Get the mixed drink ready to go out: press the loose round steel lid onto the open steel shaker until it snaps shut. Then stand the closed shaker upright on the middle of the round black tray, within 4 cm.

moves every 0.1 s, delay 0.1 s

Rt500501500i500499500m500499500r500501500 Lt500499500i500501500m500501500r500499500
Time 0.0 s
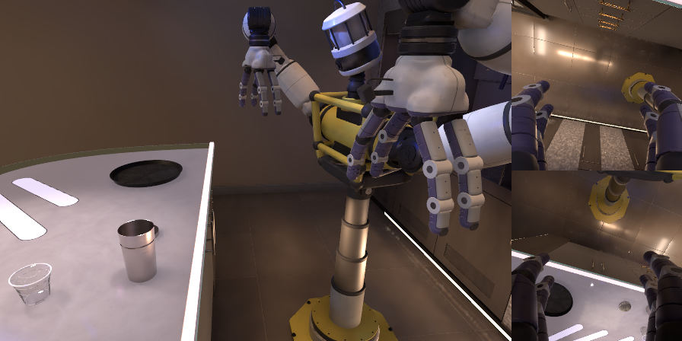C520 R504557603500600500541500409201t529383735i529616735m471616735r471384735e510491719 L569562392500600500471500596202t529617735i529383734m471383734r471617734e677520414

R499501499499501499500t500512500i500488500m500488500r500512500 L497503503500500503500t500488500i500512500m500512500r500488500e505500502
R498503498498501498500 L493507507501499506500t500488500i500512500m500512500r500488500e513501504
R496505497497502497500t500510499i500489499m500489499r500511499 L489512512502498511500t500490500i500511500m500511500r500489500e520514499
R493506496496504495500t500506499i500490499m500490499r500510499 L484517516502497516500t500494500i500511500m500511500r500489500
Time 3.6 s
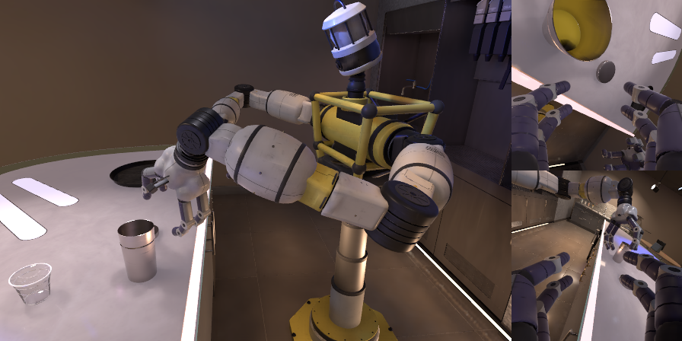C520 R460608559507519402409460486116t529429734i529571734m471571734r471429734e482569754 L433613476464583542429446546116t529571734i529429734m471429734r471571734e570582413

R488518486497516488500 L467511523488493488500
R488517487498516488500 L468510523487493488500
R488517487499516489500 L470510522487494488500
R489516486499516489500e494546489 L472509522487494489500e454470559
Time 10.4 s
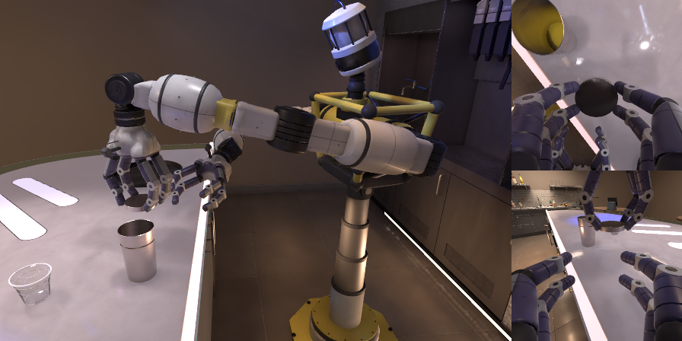C520 R439626518463526411408500538105t529434735i529565735m471565735r471435735e466610708 L411605483500600501408499539074t531549734i529449734m471448734r471550734e526550478

R492499447e495503447 L511480454
R490500446e497501446 L511491449
R490500447e499499447 L511498448
R491499447e502500446 L510500453499500500500
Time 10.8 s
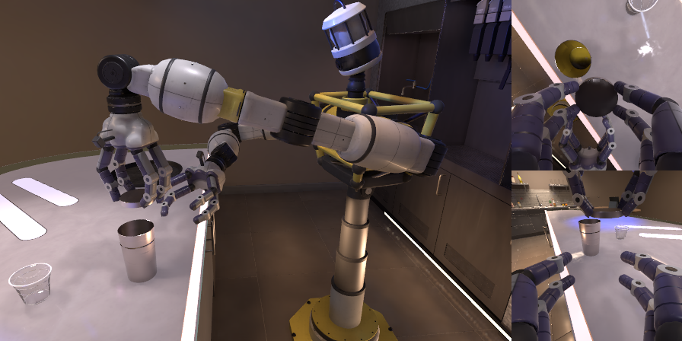C520 R436626497463526411408500538105t529434735i529565735m471565735r471435735e464609690 L416598466500600501408499539074t531549734i529449734m471448734r471550734e528547474

R492499448e504499447 L508501461
R493499455e506500454 L506503471
R494500464e506500463 L505504479
R495498475 L503503487
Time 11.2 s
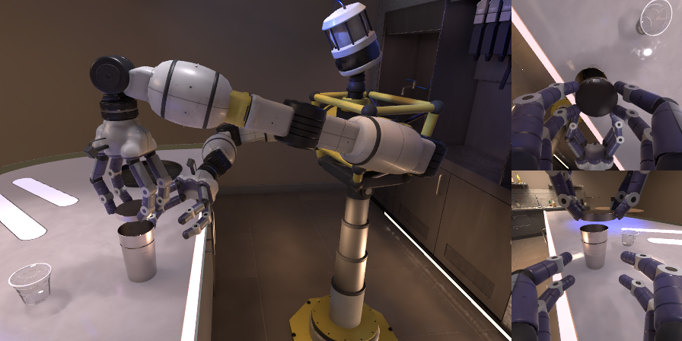C520 R432626473463527411408500538105t529434735i529565735m471565735r471435735e466606664 L420599447500600501408500539074t531549734i529449734m471448734r471550734e531548467

R497499485 L501503494
R498499493499501500500 L500501497
R500499497
R499500500
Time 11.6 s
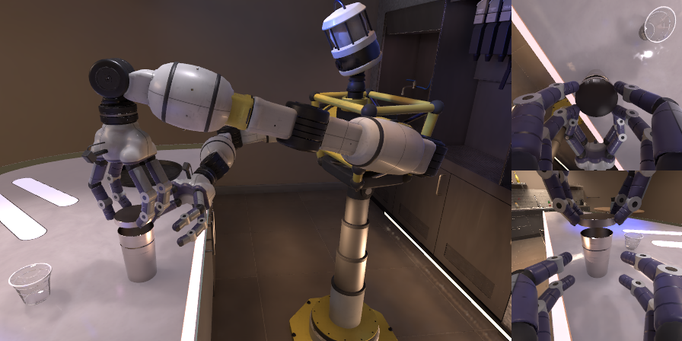C520 R431625467463526411408500539105t529434735i529565735m471565735r471435735e467606660 L420600444500600501408500539074t531549734i529449734m471448734r471550734e532549465

hold
Li501536490m501537490r501465490
R500500500 L500500500i501536490m501537490r501465490
R500500499t500504500i500497500m500497500r500503500 Li501536490m501537490r501465490
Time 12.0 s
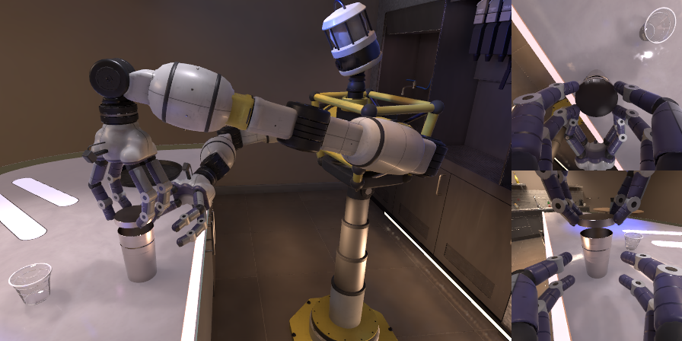C520 R431625467462526411408500539105t529434735i529565735m471565735r471435735e467607660 L421600444500600500408500539074t531549734i529449734m471448734r471550734e532549465

R498501496t500505499i500493499m500493499r500507499 Li501536490m501537490r501465490
R496503491t500503500i500497500m500497500r500503500 Li501536490m501537490r501465490
R493505483t500507499i500490499m500490499r500510499 Li501536490m501537490r501465490
R491506477t500499500i500501500m500501500r500499500e506496476 Li502536490m502537490r502465490
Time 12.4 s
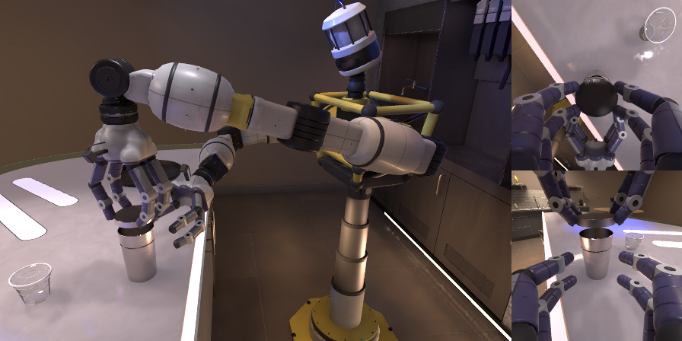C520 R429627463463526411408500539094t529440734i529560734m471560734r471440734e468607655 L421600444500600500408500539074t531549734i529449734m471448734r471550734e532549465

R489508473t500498500e508496472 Li502536490m502537490r502465490
R488507472e510498471 Li502536490m502537490r502465490
R490507475e510499473 Li502536490m502537490r502465490
R492506480r500499500e509499477 Li502536490m502537490r502465490
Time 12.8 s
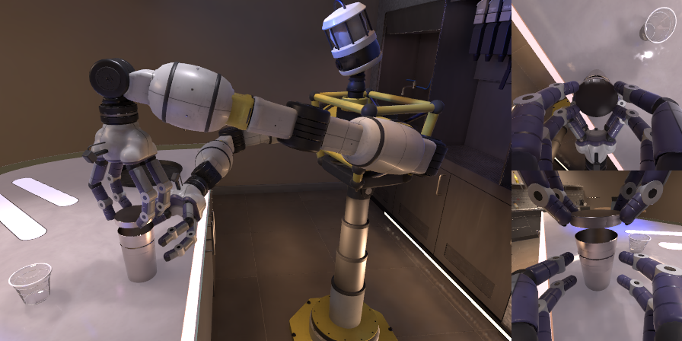C520 R424630451463526411408500538097t529438734i529561734m471561734r471439734e472605643 L421600444500600500408500539074t531549734i529449734m471448734r471550734e532548465

R494504487i500501500m500501500 Li502536490m502537490r502465490
R496502490 Li502536490m502537490r502465490
R497502494 Li502536490m502537490r502465490
R499502496 Lt498476493i502536490m502537490r502465490
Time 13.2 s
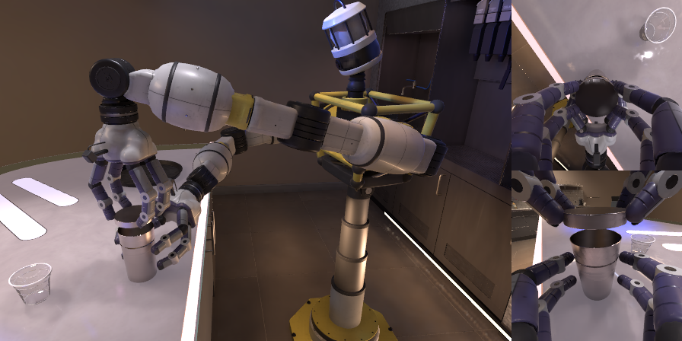C520 R422631446463526411408500539098t529438734i529562734m471562734r471439734e474604638 L421600444500600500408500539074t531549734i529449734m471448734r471550734e532548465

R499501499 Li502536490m502537490r502465490
Li502536490m502537490r502465490
Lt499476494i502536490m502537490r502465491
Rt500505500i500495500m500495500r500505500 Li502536491m502537491r502465491
Li502536490m502537490r502465490
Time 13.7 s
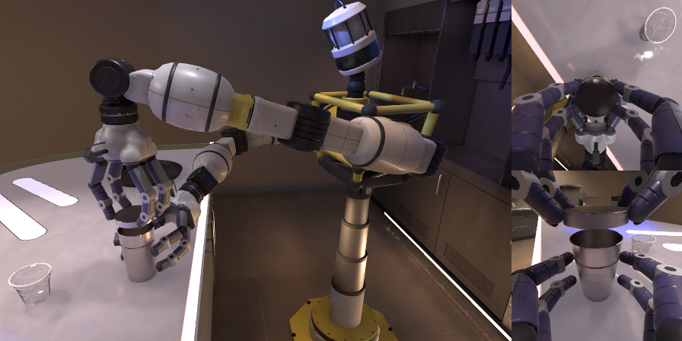C520 R422632446462526411408500539098t529438734i529562734m471562734r471439734e475604636 L421600444500600500408500539074t530549734i529449734m471448734r471550734e532548464

Rt500505500i500495500m500495500r500505500 Li502536490m502537490r502465491
Rt500505500i500495500m500495500r500505500 Li502536490m502537490r502465491
Rt500505500i500495500m500495500r500505500 Li502536490m502537490r502465490
Rt500505500i500495500m500495500r500505500 Li502536490m502537490r502465490
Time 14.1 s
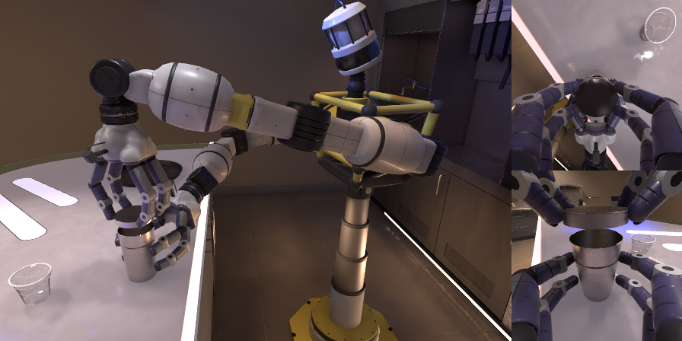C520 R422632446462526411408500539084t529445734i529555734m471555734r471445734e475605636 L421600444500600500408500539074t530549734i529449734m471448734r471550734e532548464

Rt500500501i500500501m500495500r500505500 Li502536490m502537490r502465491
Rt500499500i500501500m500495500r500505500 Li502536490m502537490r502465491
Rt500501500i500499500m500499500r500501500 Li502536490m502537490r502465491
Rt500511498i500485497m500487497r500513497 Li502536490m502537490r502465490
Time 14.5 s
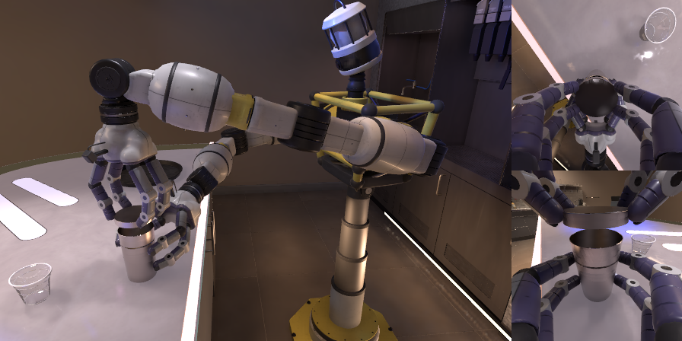C520 R422632446462526411408500539083t529446735i529555735m471551735r471449735e475605636 L421600444500600500408500539074t530549734i529449734m471448734r471550734e532548464

Rt500521495i500471493m500473493r500527493 Li502536490m502537490r502465490
Rt500527493i500461489m500462489r500538489 Li502536490m502537490r502465491
Li502536490m502537490r502465491
Li502536490m502537490r502465491
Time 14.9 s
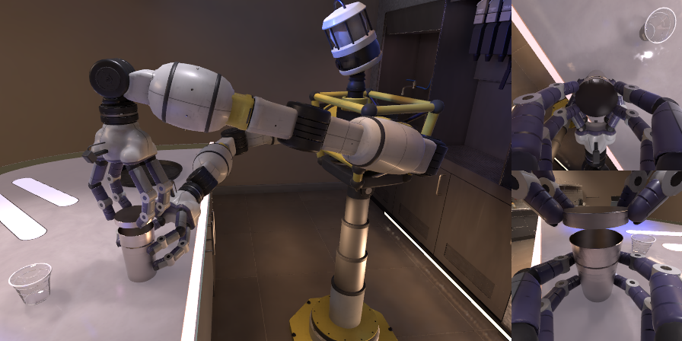C520 R421632446462526411408500539077t529449734i529552734m471549734r471451734e475604636 L421600444500600500408500539074t530549734i529449734m471448734r471550734e532548464

Ri500463491 Li502536490m502537490r502465491
Rm500464490 Li503536490m502537490r503465491
Li503536490m503537490r503465491
L500501500i503536490m503537490r503465491
L500504500i503536490m503537490r503465491
L500509501i503536490m503537490r503465491
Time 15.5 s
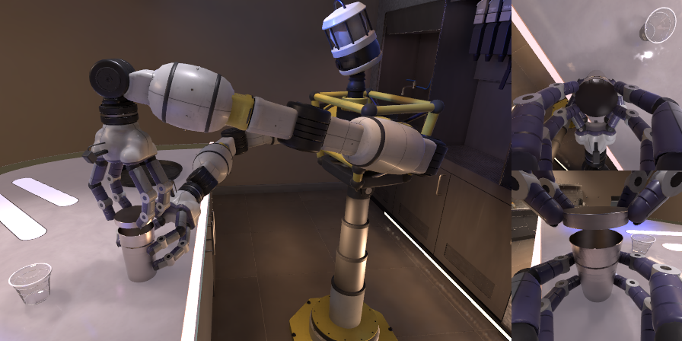C520 R422632446462526411408500539077t529449734i529552734m471549734r471451734e475604636 L421600444500600500408500539074t530549734i529449734m471448734r471550734e532549464

L500512500i503536490m503537490r503465491
L500512499i503536490m503537490r503465491
L500510500i503536490m503537490r503465491
L500509501i503536490m503537490r503465491
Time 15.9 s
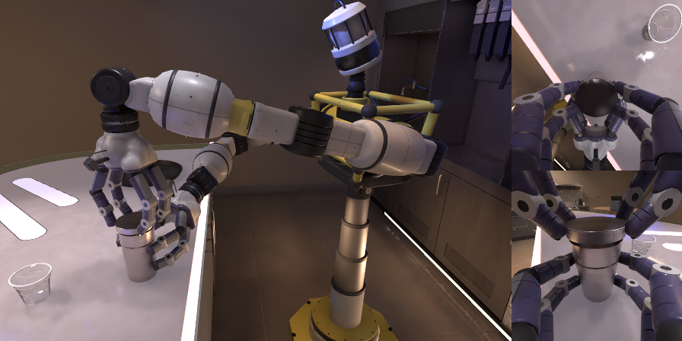C520 R422632446462526411408500539077t529449734i529552734m471549734r471451734e475604636 L421605444500600500408500539074t530549734i529449734m471448734r471550734e534551460

L500508500i503536490m503537490r503465491
L500508499i503536490m503537490r503465491
L500508500i503536490m503537490r503465491
L500508500i503536490m503537490r503465491
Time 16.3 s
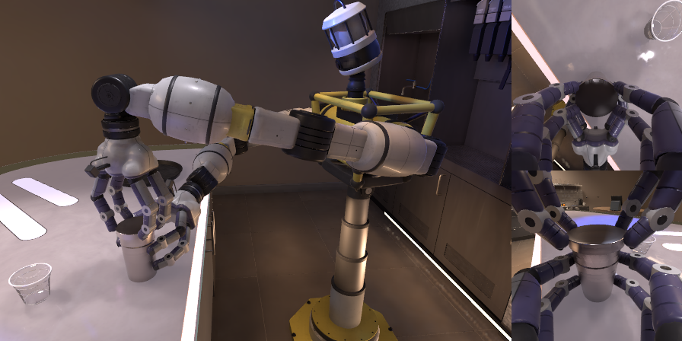C520 R421632446462526411408500539077t529449734i529552734m471549734r471451734e475604636 L421609444500600500408500539074t530549734i529449734m471448734r471550734e534553457

L500507500i503536490m503537490r503465491
L500509500i503536491m503537490r503465491
L500511500i503535491m503537491r503465491
L500512500i503535491m503537491r503465491
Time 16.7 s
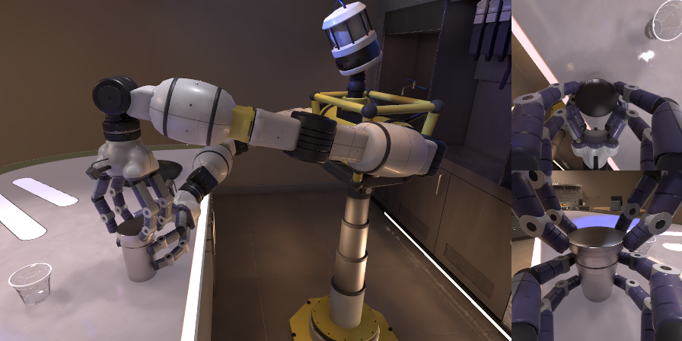C520 R422632446462526411408500539077t529449734i529552734m471549734r471451734e475604636 L421610444500600500408500539074t530549734i529449734m471448734r471550734e535553457

hold
hold
L499507499
L499502499
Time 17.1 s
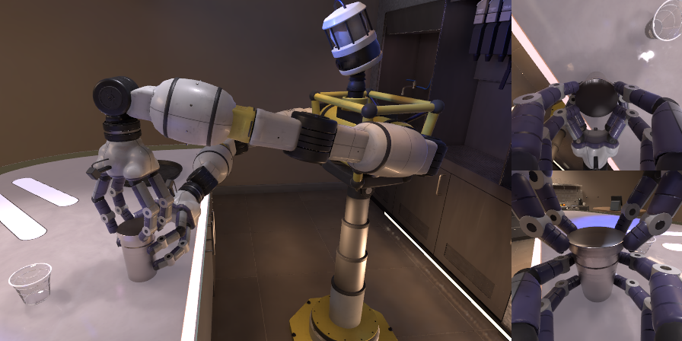C520 R422632446462526411408500539077t529449734i529552734m471549734r471451734e475604636 L421610444500600500408500539074t530549734i529449734m471448734r471550734e535553457

L499499500
L500497500
L500497500
hold
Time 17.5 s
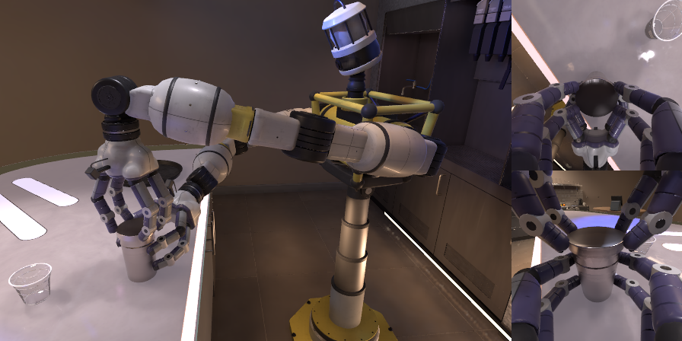C520 R422631446462526411408500539077t529449734i529552734m471549734r471451734e475604636 L421609444500600500408500539074t530549734i529449734m471448734r471550734e534553457

hold
Lt499482496i500527494m500528494r500473494
Lt500494499i500509499m500510499r500491499
R500500500 Lt500501500i500499500m500499500r500501500
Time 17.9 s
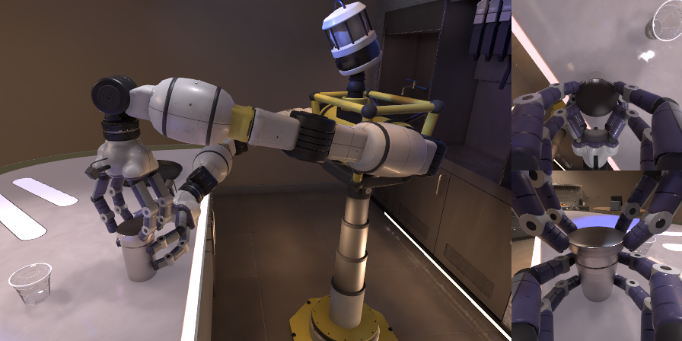C520 R421632446462526411408500539077t529449734i529552734m471549734r471451734e475604636 L421609444500600500408500539075t530550734i529449734m471447734r471551734e534553457

Lt500503500i500497500m500497500r500503500
Lt500504500i500496500m500496500r500504500
Lt499510500i500492500m500492500r500508500
Li500492500
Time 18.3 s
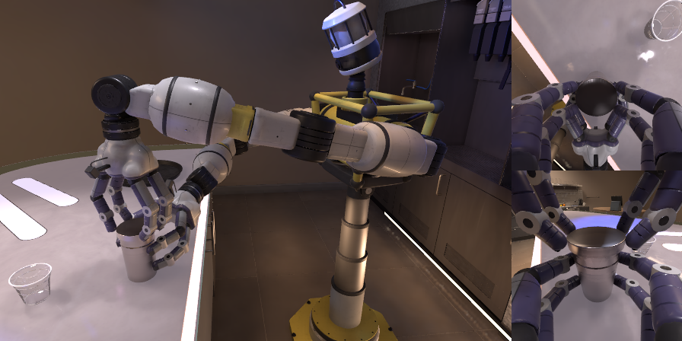C520 R421632446462526411408500539077t529449734i529552734m471549734r471451734e475604636 L421608444500600500408500539086t530556734i529444734m471442735r471556734e534553458

Lt499505500i500496500m500497500
L500499500t500505500i500495500m500496500r500506500
L500494500t500510500i500490500m500490500r500511500
L501487500m500491500
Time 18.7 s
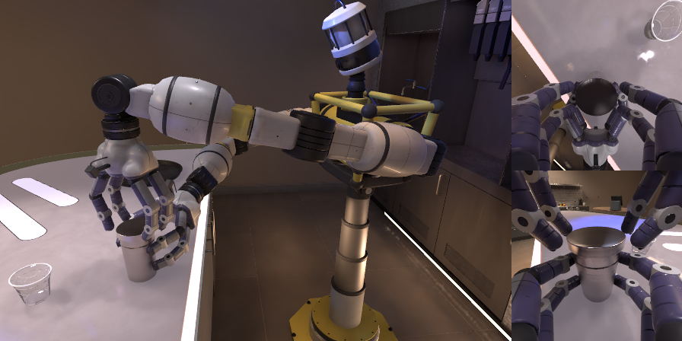C520 R421632446462526411408500539077t529449734i529552734m471549734r471451734e475604636 L420608444500600500408500539104t530565734i529435734m471435735r471565734e534552458

L502477500
R500499501 L504468500
R499496505 L512462499
R498491509500501500500 L522461497
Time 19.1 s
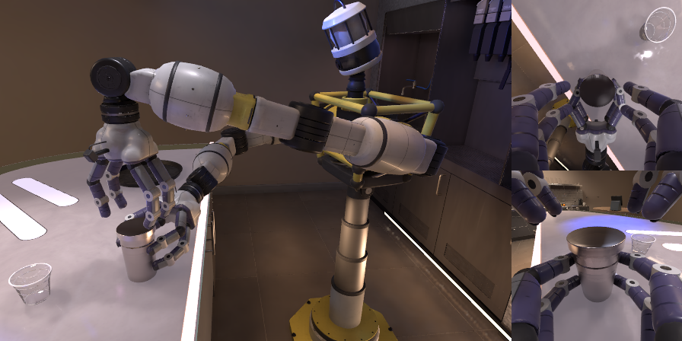C520 R421632446462526411408500539077t529449734i529552734m471549734r471451734e475604636 L422597444500600501408499539115t530570734i529430734m471430735r471570734e533548462

R496485514500502500500 L532470493
R497480517500502500500e492493517 L538480493
R493478524500503500500e489490523 L543486491e539493452
R490476534500503500500e487490532 L546485490e543485458
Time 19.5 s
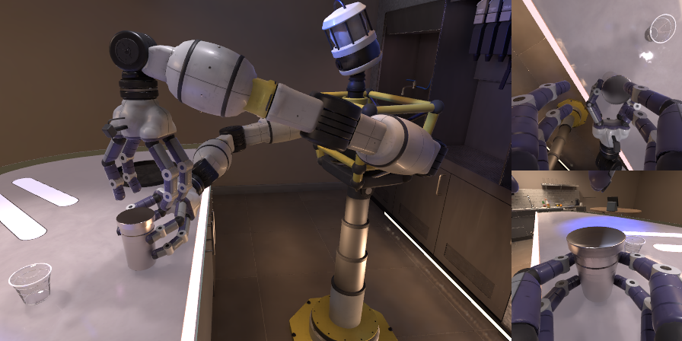C520 R419626453459526413409500542077t529449734i529552734m471549734r471450734e472603642 L436585442499600498408500539115t530571734i529430734m471430735r471571734e545542447

R488477544499504500500e487493540 L549483491e546478465
R486483549499504500500e487497544 L551483491e545480468
R485492550500504500500e490502545 L548485491e542482474
R485497549500504500500e493508543 L540489491e534487481
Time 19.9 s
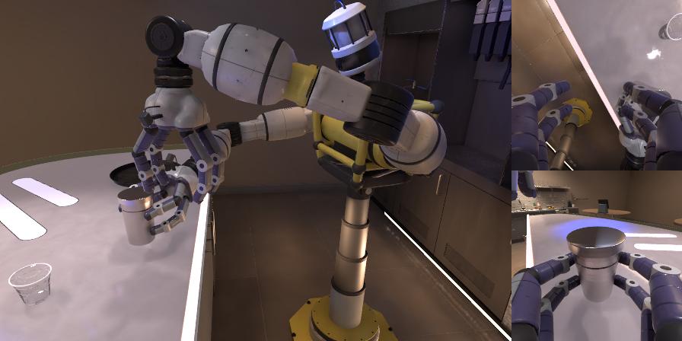C520 R413618475453526416413500549077t529449734i529552734m471549734r471451734e466602663 L459578437498600498408499539115t530570734i529430734m471430734r471571734e572532426

R485498550500504500500e496521542 L530491494e523493488
R485499549500504500500e498521541 L520494497e513495494
R485500549499505500500e499512541 L511498498e505495499
R485498549499505501500e499505541 L505499499
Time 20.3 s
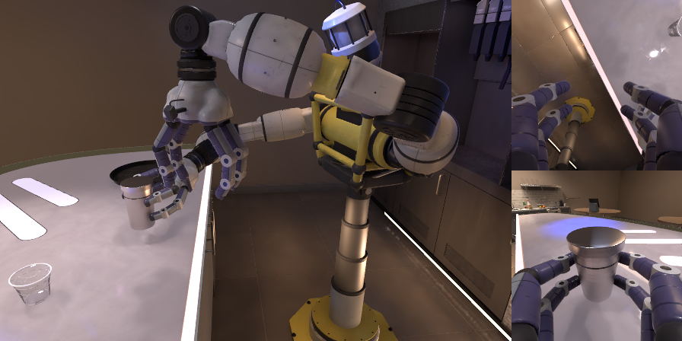C520 R407618497447526419417500555077t529449734i529552734m471549734r471450734e465609682 L468575436498600500408498539115t530570734i529429734m471430734r471571734e581529422

R485498551500505501500e500503541
R485498550500504500500e502504542
R486498549500504500500e503502541
R486498550500505500500e504500540
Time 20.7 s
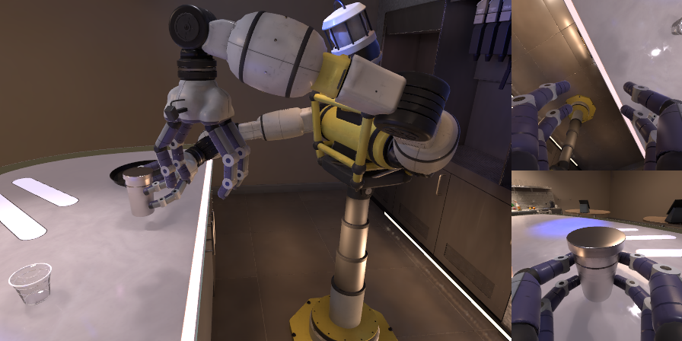C520 R401618517442526423420500560077t529449734i529552734m471549734r471451734e465610696 L469575435499600500408499539115t530570734i529429734m471430734r471571734e580529422

R486498551500505500500e505499539
R485498551500505500500e507500540
R485499551500505500500e508499539
R485498550500505500500e509498538
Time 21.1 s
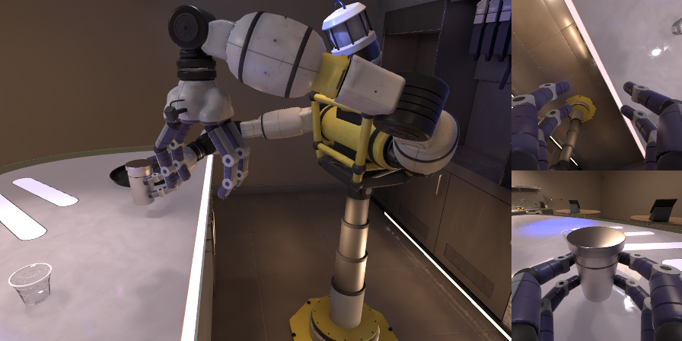C520 R394618542436526428425500567077t529449734i529552734m471549734r471451734e468611718 L469575436500600500408499539115t530570734i529429734m471430734r471571734e580529422

R485499550500505500500e510497537
R485498551500505500500e512497538
R486498550500505500500e513497537
R486498550500505500500e513496534
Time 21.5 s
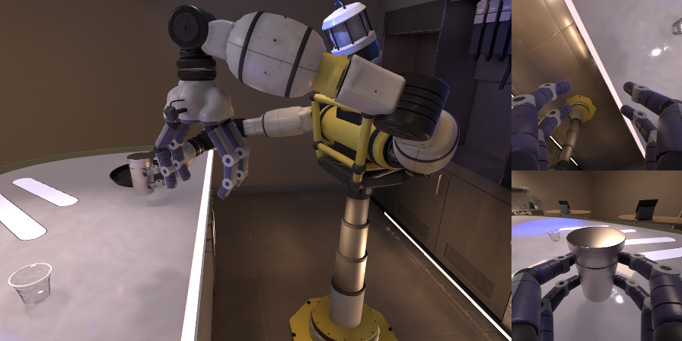C520 R387618564431525433430500572077t529449734i529552734m471549734r471451734e474610735 L469575436500600500408500539115t530570734i529429734m471430734r471571734e580529422

R485499550501505500500e514496534
R485499550501505500500e515495533
R485498550500506500500e516494533
R486498551500506500500e517494532
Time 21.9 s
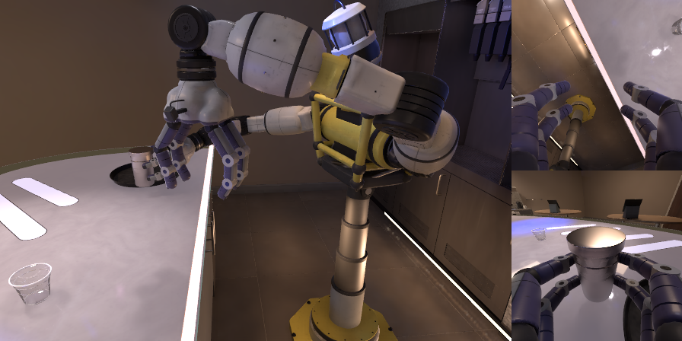C520 R381618586426526438436500577077t529449734i529552734m471549734r471451734e480608750 L469575435500600500408499539115t530570734i529429734m471430734r471571734e580529422

R486499550500505500500e518495531
R485498549500505500500e518494530
R485498550500505500500e518493528
R486498550500505500500e519493527
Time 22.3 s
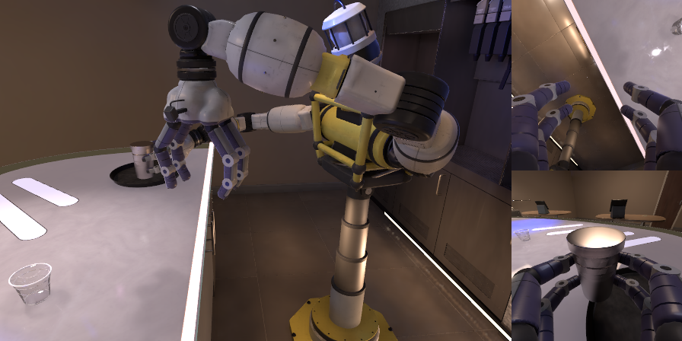C520 R375618606422526443441500581077t529449734i529552734m471549734r471450734e486607760 L469575436500600500408500539115t530570734i529429734m471430734r471571734e580529422

R487500549500505500500e519494525
R486503549501506500500e519495524 L500500500
R487508545501505500500e518498521
R489509538500504500500e515500516
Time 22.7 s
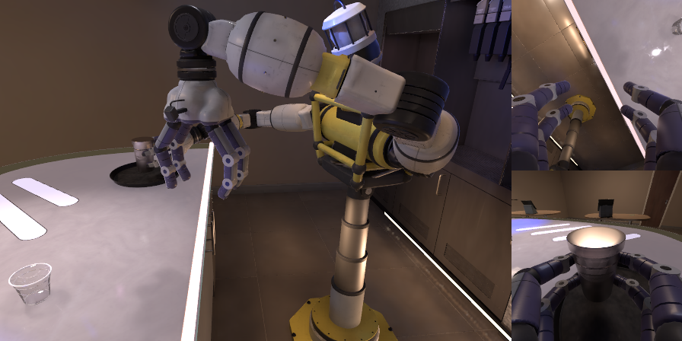C520 R368620630418526449447500585077t529449734i529552734m471549734r471450734e497604774 L469575436500600500408500539115t530570734i529429734m471430734r471571734e580529422

R492511530500504500500e512502512
R494509521500503500500e509502509
R497507512e504503503
R498503506500502500500e501500501
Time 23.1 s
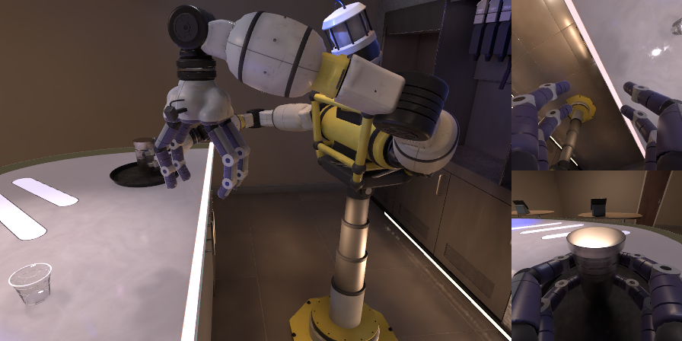C520 R365624640416526452450501587077t529449734i529552734m471549734r471451734e502605778 L469575435500600500408500539115t530570734i529429734m471430734r471571734e580529422

R500500502
hold
hold
hold
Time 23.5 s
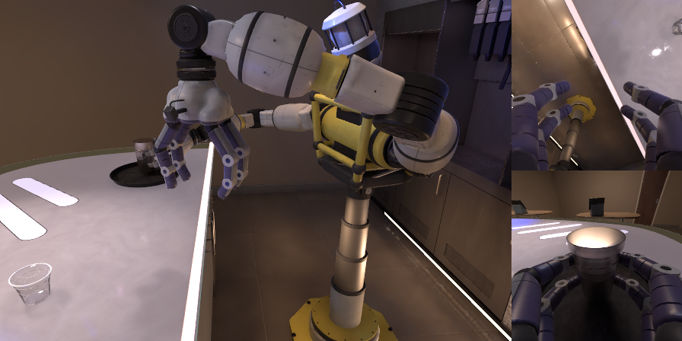C520 R365625641416526453451501587077t529449734i529552734m471549734r471451734e502604778 L469575435500600500408500539115t530570734i529429734m471430734r471571734e580529422

R500503500
R500507500
R500510500
R500511500
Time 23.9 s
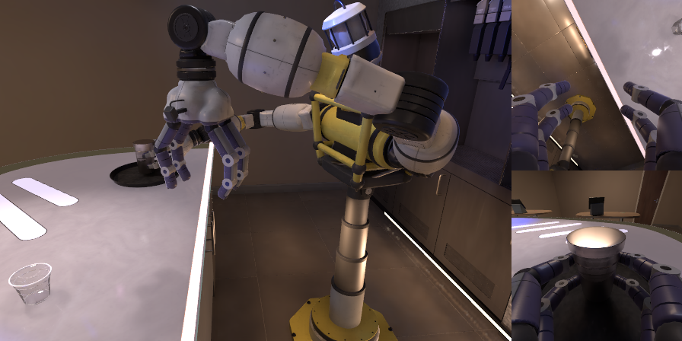C520 R365627641416526453452501587077t529449734i529552734m471549734r471451734e502606778 L469575435500600500408500539115t530570734i529429734m471430734r471571734e580529422

R501509500
R501506500e502508500
R501503500e502511499
R500501500
